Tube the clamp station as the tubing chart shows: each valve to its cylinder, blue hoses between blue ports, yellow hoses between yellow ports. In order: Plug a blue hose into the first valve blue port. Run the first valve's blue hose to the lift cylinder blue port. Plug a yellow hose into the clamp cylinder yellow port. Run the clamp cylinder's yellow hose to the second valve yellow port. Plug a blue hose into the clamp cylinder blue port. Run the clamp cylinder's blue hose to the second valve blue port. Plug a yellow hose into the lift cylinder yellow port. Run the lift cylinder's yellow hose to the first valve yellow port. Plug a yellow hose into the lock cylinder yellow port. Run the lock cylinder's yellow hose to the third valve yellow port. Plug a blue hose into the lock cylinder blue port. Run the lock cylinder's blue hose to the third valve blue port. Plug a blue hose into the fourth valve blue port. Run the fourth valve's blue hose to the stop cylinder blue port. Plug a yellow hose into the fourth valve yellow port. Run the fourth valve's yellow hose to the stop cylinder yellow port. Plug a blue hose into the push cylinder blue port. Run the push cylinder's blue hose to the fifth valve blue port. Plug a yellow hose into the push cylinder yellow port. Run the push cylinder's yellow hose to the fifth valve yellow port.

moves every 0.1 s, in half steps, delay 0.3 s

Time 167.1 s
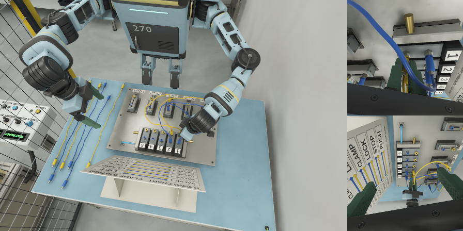C559 R437644341537593504490500600110e397612411 L512709350466592519450499413011e576642399

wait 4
R500500500
L500500500500500500517
hold
hold
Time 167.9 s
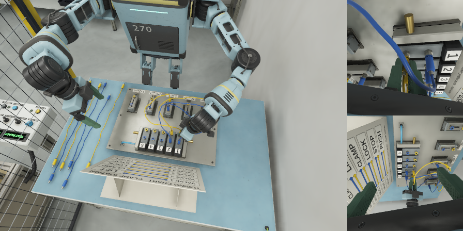C559 R437644341537593504490500600110e397612411 L512709350465592519450499413011e576642399

hold
L502498500
L506480497
L509458495
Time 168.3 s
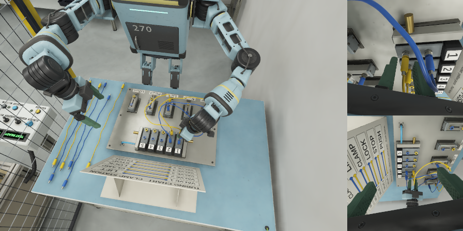C559 R437644341537593504490500600110e397612411 L512709350465592519450499413028e576642399

L513432494500498498500
L513412494
L511400492500498500500e512452498
L505400493500496500540e506450497
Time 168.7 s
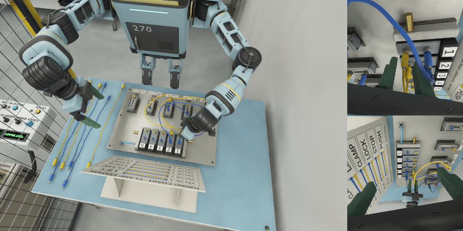C559 R437644341537593504490500600110e397612411 L513704349465592519451499413028e577640399

L489400491500496500540e493454493
L472404490500496498540e478458487
L454416484502494498540e459462479
L439422480502494500540e444462475
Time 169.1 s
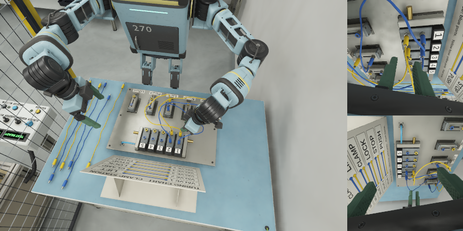C559 R437644341537593504490500600110e397612411 L515684348465592518453499412029e580631399

L427430479500496500537
L420438478500496498500
L416444477500494498500
R500500500 L416444477
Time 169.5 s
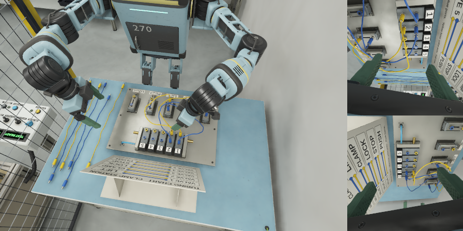C559 R437644341537593504490500600110e397612411 L506665344465592517456500410087e572622395

L418446476500496500500
L422450478500496500500
L439462484498496500500
L460474489
